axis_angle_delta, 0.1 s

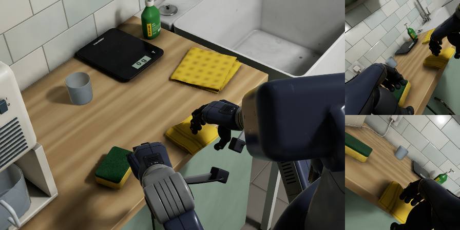R 445 -346 909, 31 1 -95, 95 0 31, 50, tips 15 14 124, 21 79 125, 4 79 125, -13 80 121, -28 82 109. L 428 -145 981, 28 -20 -94, -77 54 -34, 45, tips 15 -17 124, 21 -77 125, 4 -77 125, -12 -77 121, -28 -80 109. Camera -29 312 1785, 47 -53 -70, -78 -63 -4

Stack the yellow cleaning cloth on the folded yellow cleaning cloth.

right position: -0.2 0.0 -1.0; rotation: -0.01 -1.00 -0.01 8.3; thumb: 0.0 0.0 0.0; index: 0.0 0.0 0.0; ring: 0.0 0.0 0.0; little: 0.0 0.0 0.0
left position: 0.0 0.0 0.0; gripper: 4.5; thumb: 0.0 0.0 0.0; index: 0.0 0.1 0.0; ring: 0.0 0.1 0.0; little: 0.0 0.0 0.0
